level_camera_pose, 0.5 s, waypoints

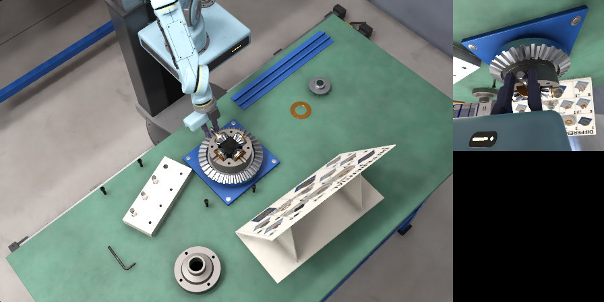R -90 1360 852, 23 94 -26, 75 0 66, 23. Base. Camera 1453, -3 87 49, 100 4 0
R478840463523594474575500566023 B500500500

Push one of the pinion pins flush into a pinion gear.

R476840466515597483575500566023
